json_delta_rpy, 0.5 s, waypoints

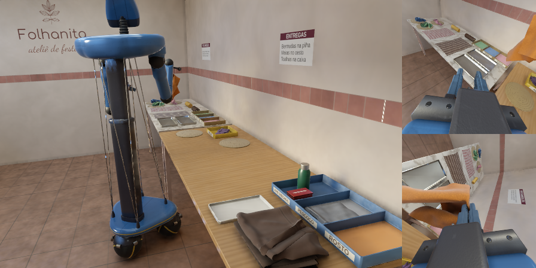R 635 -63 535, 82 33 -47, 43 18 88, 6. L 492 266 406, 90 -24 -37, -26 -97 0, 29. Base. Camera -1830 -1195 720, 91 32 -28, 32 -95 -4

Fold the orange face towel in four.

{"right": {"position": {"x": 0.5, "y": 0.1, "z": -0.2}, "rotation": {"roll": 0.0, "pitch": -0.1, "yaw": 0.0}, "grip": 0.08}, "left": {"position": {"x": 0.3, "y": 0.0, "z": 0.5}, "rotation": {"roll": 0.0, "pitch": -0.1, "yaw": 0.0}}, "base": {"forward": 0.1, "left": 0.1, "turn_left": 0.0}}
